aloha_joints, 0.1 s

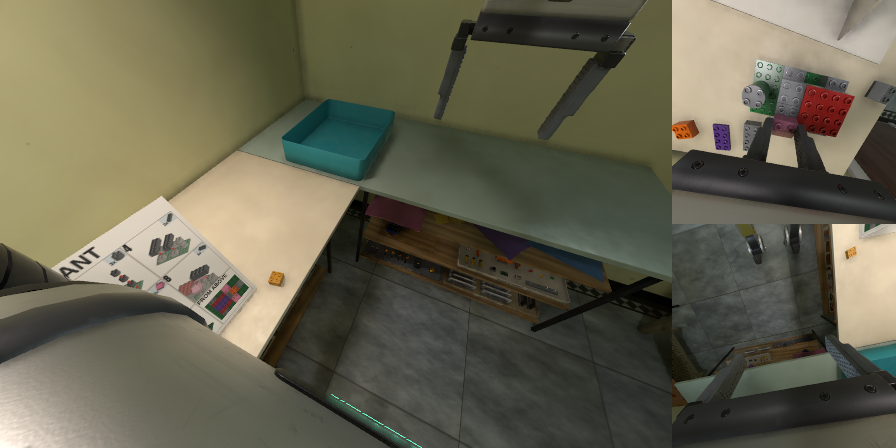R joints 104 11 -71 77 -81 114 -110, 444 -25 1219, 0 0 -100, 0 100 0, 110. L joints 89 134 -121 81 -84 59 -144, -20 663 869, 0 0 -100, -100 -2 0, 30. Torso joints 477. Base. Head 25 50. Camera 110 31 1345, 58 27 -77, 42 -91 0
[1.556, 2.339, -2.110, 1.407, -1.461, 1.032, -2.517, 0.28, 1.814, 0.199, -1.239, 1.342, -1.408, 1.988, -1.924, 1.00, 0.477, 0.000, 0.000, 0.000, 0.438, 0.873]

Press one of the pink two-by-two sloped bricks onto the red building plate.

[1.566, 2.335, -2.126, 1.397, -1.461, 1.027, -2.521, 0.00, 1.815, 0.195, -1.239, 1.339, -1.409, 1.989, -1.923, 1.00, 0.477, 0.000, 0.000, 0.000, 0.437, 0.873]
